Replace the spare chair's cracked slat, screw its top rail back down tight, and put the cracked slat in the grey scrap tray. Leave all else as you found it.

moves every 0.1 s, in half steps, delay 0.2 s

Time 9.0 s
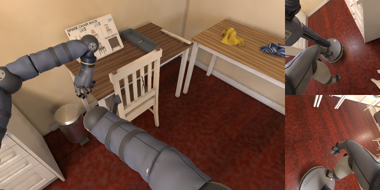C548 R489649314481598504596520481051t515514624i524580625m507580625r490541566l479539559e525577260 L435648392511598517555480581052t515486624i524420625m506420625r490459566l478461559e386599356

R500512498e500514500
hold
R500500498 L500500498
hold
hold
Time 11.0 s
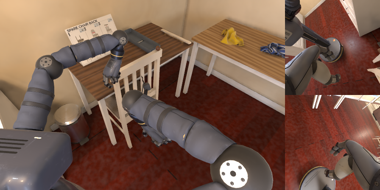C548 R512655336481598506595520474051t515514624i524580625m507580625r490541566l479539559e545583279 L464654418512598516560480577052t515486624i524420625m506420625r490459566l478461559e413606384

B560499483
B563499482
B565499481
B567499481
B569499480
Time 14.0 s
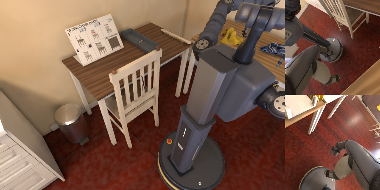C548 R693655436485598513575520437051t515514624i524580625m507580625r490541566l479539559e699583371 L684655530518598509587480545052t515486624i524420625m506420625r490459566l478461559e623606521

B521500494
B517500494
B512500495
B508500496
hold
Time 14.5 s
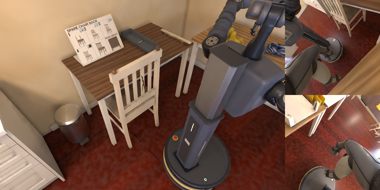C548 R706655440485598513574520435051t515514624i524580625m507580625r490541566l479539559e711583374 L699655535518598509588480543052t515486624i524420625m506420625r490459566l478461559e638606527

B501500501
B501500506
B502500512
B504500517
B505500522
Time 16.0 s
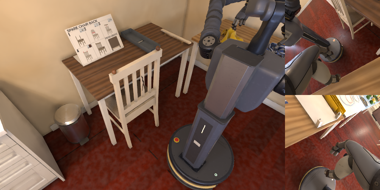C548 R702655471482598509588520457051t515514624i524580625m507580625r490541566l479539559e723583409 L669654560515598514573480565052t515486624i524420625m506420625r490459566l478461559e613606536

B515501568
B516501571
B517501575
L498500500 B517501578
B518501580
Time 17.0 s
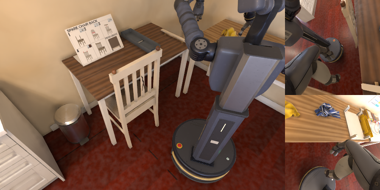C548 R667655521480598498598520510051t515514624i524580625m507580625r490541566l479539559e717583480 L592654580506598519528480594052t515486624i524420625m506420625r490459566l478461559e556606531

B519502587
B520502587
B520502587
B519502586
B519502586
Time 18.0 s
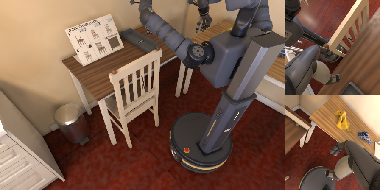C548 R598655547486598487571520567051t515514624i524580625m507580625r490541566l479539559e663583545 L503654548493598519465480592052t515486624i524420625m506420625r490459566l478461559e505606487

B517502574
B516502572
B516502569
B515502566
B514501562
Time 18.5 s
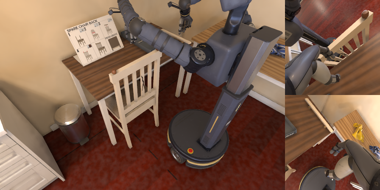C548 R562655542491598483546520587051t515514624i524580625m507580625r490541566l479539559e621583562 L472654513487598516438480576052t515486624i524420625m506420625r490459566l478461559e492606452

B513501559
L502498502 B513501557
B512501553
B510501549
B509501545
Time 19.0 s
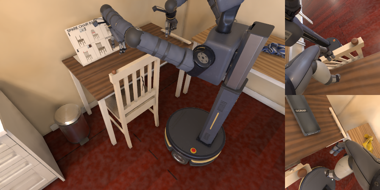C548 R540655533494598481527520594051t515514624i524580625m507580625r490541566l479539559e597583564 L458654485484598513423480561052t515486624i524420625m506420625r490459566l478461559e491606434

R504498500 B509501540
B508501535
R500500502 L500500502 B507501531
R500500502 B505501527
B504501522
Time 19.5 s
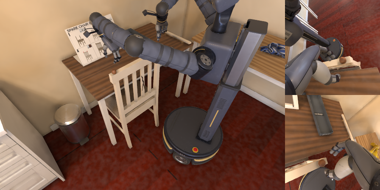C548 R525655522498598480511520597051t515514624i524580625m507580625r490541566l479539559e576583563 L451654462482598510414480548052t515486624i524420625m506420625r490459566l478461559e492606417

B503501517
R502500502 L502500504 B503501512
L500500504 B502501507
hold
hold
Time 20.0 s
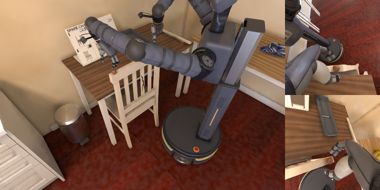C548 R518655517499598480504520598051t515514624i524580625m507580625r490541566l479539559e566583561 L449654452482598508411480541052t515486624i524420625m506420625r490459566l478461559e494606409

hold
hold
hold
R520522511500518500500t500502500i500498500m500497500 L515524522500510500500t500497500i500502500m500503500 B500500500
R541544523500534500500t500509499i500496499m499495499r500500499 L527546541500518500500t500494500i500503500r500500499
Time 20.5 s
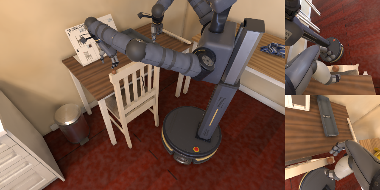C548 R518655517499598480503520598051t515514624i524580625m507580625r490541566l479539559e565583561 L449654451482598508411480541052t515486624i524420625m506420625r490459566l478461559e493606409

R539552523500530500500t500502500i500498500m500498500r500499500 L523552537500514500500t501482497i499509499m500508498r500500497l501500498
R527552517500518500500t501513499i500493500m500494499r500500499l500500499 L511548522500508500500t500494499i500503500m500503499r500500499l501500500
R512548506500510500500t500497501i500501501m500501501r500500501l500500501 L504546508t500504500i500499500m500499500r500500501l500500501e496512502
R504540498i500501500m500501500l500500501 L502542500t499510502
R500524498 L502524498
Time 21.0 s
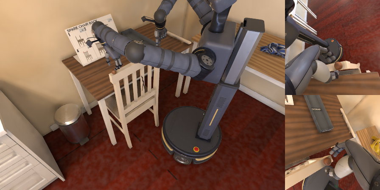C548 R525665521495598481523520595041t515520624i524576625m507576625r490540566l479539559e566586565 L453665458482598510415480549033t516474623i523426625m506426624r490460564l479461558e492610410

Rt500497500 L502508500
Rr500500499
hold
Rt500505500i500496500m500496500 Lt500493499i500503500m500503500
R500500500t500513500i500488500m500488500 Lt500486499i500511500m500511500
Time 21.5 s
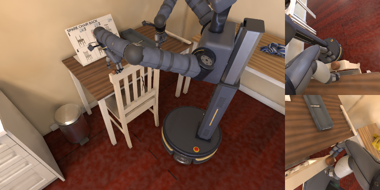C548 R525671521495598481524520595046t515516625i524577625m506577625r490540567l478539560e563588565 L454671459483598510415480550046t515484625i524423625m506423625r490459566l478461560e491611410

Ri500488500 L500502500t500487500
R502502502t500512500i500488500m500488500 Lt500490500i500511500m500511500
R502504502t500504499i500498500m500499500l501500499 L500504500t501501500i500499500m500499500
R500504500t501513496i499496498m499496498r500500498l501500498 Lt501494498i499503499m500502499r500500498l501500498
R500506500t502523491i498491496m499492495r500500497l501500497 L498506502t502484494i498507497m500506496r500500497
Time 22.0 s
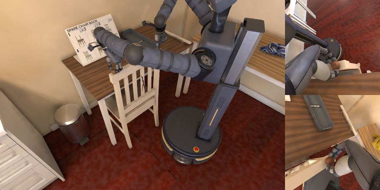C548 R525671521494598481524520595023t515527625i524565626m507565626r490540566l478539560e564588565 L454671458483598510415480550023t515471625i524432626m506433626r490459566l478461560e491611410

Rt502526490i498489496m499490495r500500497 Lt502478492i498511497m500510496l501500497
Rt503526490i498487496m500488495r500500497l501500497 Lr500500497l501500497
Rt503526491m500488496r500500497 Lt502478492i499513497m500512496r500500497
Rl501500498 Ll500500498
Rr500500497l500500498 Lr500500497l500500498
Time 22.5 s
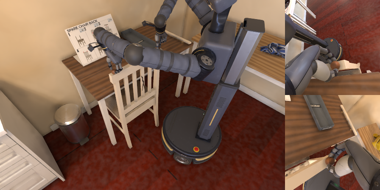C548 R525672521494598481524520595021t515529624i524565625m506566624r490540562l479539556e563588565 L454671458483598510415480549021t515469623i523432625m506433624r490460563l479461556e491612410

R500504502500494498500 L500504500500496500500l500500498
R498504502500488498500i498488497r500501497l500500498 L500504502500490500500
R498504502500478500500 L500504502500478500500r499499497l500499498
R498504502500464500500 L502504502500466500500
R496504502500444500500r500501499l500501499e512500514 L502504504500448500500e502500490
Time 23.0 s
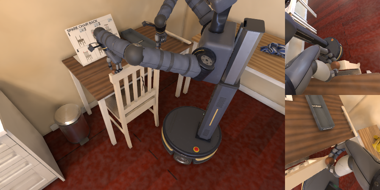C548 R525671521496598481520520596021t515528624i523565625m506565625r490540559l479539553e564589566 L454671458482598509414480546021t514469623i524434625m506433625r491460559l479461554e491612410

R496504502500426500500 L502504506500428500500
R496504502500408500500 L500504506500410500500t504477492r500499499l500499499e503502470
R494504500500394500500t502526491r499501499l500501499 L500504506500398498500
R496504500500388500500e542528557 L500504506500392498500
R496504500500386502500 L500504506502390500500
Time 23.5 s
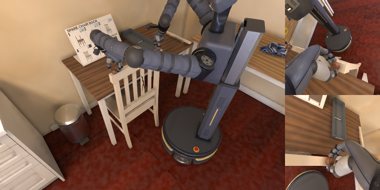C548 R525671521509598482455520587021t515528624i523565625m506565625r490542557l479540552e570591575 L454671458480598496403479484021t514470624i524434625m506434625r490459557l478459551e492612403

R498504500500386502500e550542560 L500504504502390500500i498510497r500499499l500499500
R498504498500386500500 L498506504502392498500e518512433
R498504498500390500500 L498506504500396498500
R498504498500396500500 L498506504500398500500
R500504500498398500500 L500506504500402500500e527472463
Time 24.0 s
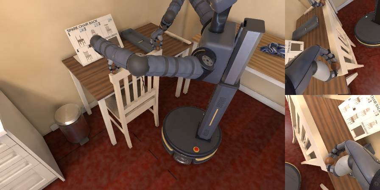C548 R525671521520598499402520504021t516528624i523565625m506565625r490542556l478541551e581602589 L454671458493598481462480410021t514471624i524435625m506435624r490457556l478458551e497613387

R502504500498400500500 L500506504502404500500
R502504500498400502500e489578522 L500508504502404500500e526458487
R502506500498398500500 L500506504502402500500t507476491e524448503
R502506502498400500500e470558501 L500506504500402500500
R502506502500402500500 L500506504500406498500e513454528
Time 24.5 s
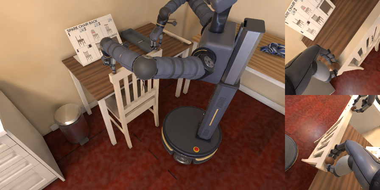C548 R525671520514598515432520429021t515529624i523565625m506565625r490542556l478541551e582614595 L454671458508598482541480411021t512471624i524435625m506435624r490457556l478458551e503605382

R502506502500402498500 L500506504500408498500t509475491e499484522
R502506502500398498500t500525491i499487496r500501499l500501500 L500506504500402500500e485510516
R504506504500392498500 L500506504500394500500e473528521
R504506504500388500500 L500508504500392500500e465542529
R502506504500386500500e445506462 L500508504500392500500e467532543
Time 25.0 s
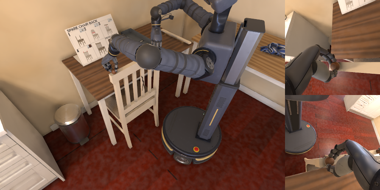C548 R525671520495598519526520405021t515529624i524565625m506565625r490543556l478541551e569625590 L454671458520598497597480486021t512470623i524435625m506434625r490457556l478458551e503599387

R500506506500386498500e449500460 L502508504500390498500t510476492e476506557
R500506506500386498500e453496459 L502508506500390498500e480494567
R498506506500386498500e463470461 L500508506500392500500e484496567
R498508506502386500500e479428459 L500508506500392500500e486502562
R498508506502386500500e487426462 L500508506500390498500t509478492i498512496m500513495e486506558
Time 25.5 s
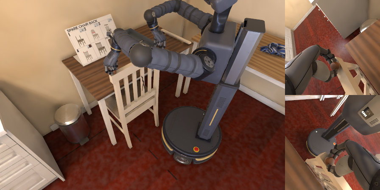C548 R526671520480598504595520476021t514529624i524564625m506565625r490543556l478542551e557623580 L454671458512598516563480575021t513469623i524434625m506433625r490457556l478458551e497602400

R496506506502392498500e491442468 L500508506500396498500e487510548
R496506504502428498500 L500508506500432500500
Re498488490 L498508506500474500500
R498508502500494498500t503525491m500488495
Lt504479492
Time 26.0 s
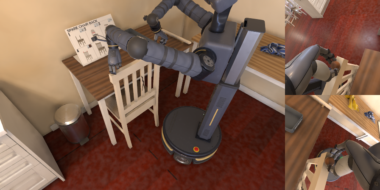C548 R526671521483598489582520553021t514529624i524564625m506565625r490543556l478542551e556610574 L454671458497598519490480598021t517469623i524433625m506433625r490457556l478458551e495603409

hold
R496502502
hold
R498502502500500500500 Lt503479493
hold
Rt503523492i497489496m500489495 Lt502481494i498513497m499511496
R498504502t501510497i499495498m500495498 L496508504t501491498i499506499m500505499
R498506502500504500500t500499500i500501500m500501500 L498508500502504500500t501500500i500499500m500499500
R498508502500516500500t500498500i501502500m500502500 L498510500502516500500t501502500i500498500m501498500
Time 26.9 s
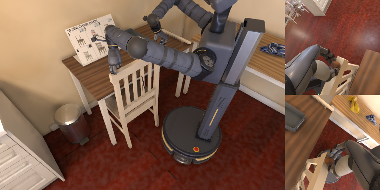C548 R526671521483598489581520555021t514529624i524564625m506565625r490543556l478542551e556610574 L454671458497598519488481597021t517469623i524433625m506433625r490457556l478458551e495603410

R498506500500530498500t500498500i500503500m500504500 L496510502500530500500t500503500i500497500m500496500
R500504498500558498500t501498500i500504500m500504500e506498506 L494506502500558500500t500503500i500497500m500496500
R500500498500588500500t501495500i500507500m500507500r500499502l500499501 L496500500500588500500t499507500i500495500m500495500r500502502l500501501
R502498496500604502500t501495500i500505500m500505500r500498506l501498505e523496521 L498496500500604500500i500497500m500496500r500502506l501502505e512494450
R502500496500608500500i499503500m500502500r500499505l501499503 L500496500500608500500t498505500i499500500m500498500r500500505l500501503
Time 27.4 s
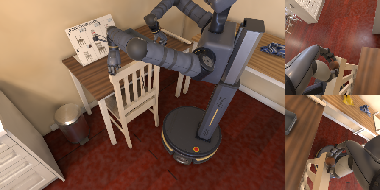C548 R525672521482598494592519533028t514525624i525568625m506569625r490543556l478542551e557610575 L453672459502598520513480597029t517473624i524429625m506429625r490457556l478458551e495603407

R500498496500608500500t501499500i499501500r500499503l501499505e537492529 L498498502500608500500m500501500r500501503l501502505
R498500496498608500500r500498504l501499504 L498502502500606500500r500500502l500500503e514514438
R498498498498606500500 L498500502500606500500r500500502
R500500498500606500500l500499502e553484530 L500498504500608500500r500500502l500500502
R498500498500608500500r500500502l500500501 L502500504500608500500r500500502e512528448
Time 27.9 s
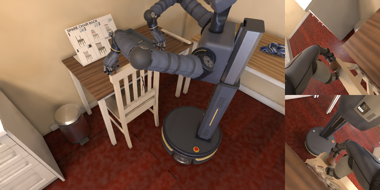C548 R525672521485598513577520440037t515520624i524573625m506573625r490540562l479540557e565608582 L453672459518598509589480541037t515479624i523427625m506427625r490460562l478460557e498604391

R496498498500608502500l500500501 L502500504502608500500r500500502
R498498500500604502500r500501501e556460510 L502500502502604500500r500500502l501500501
R498500500500600500500r500501501 L502500502502600500500
R498498500498600500500e545436481 L502498502502600500500l501501501
R498500500500600502500 L502500500500602500500r500500501e486540502
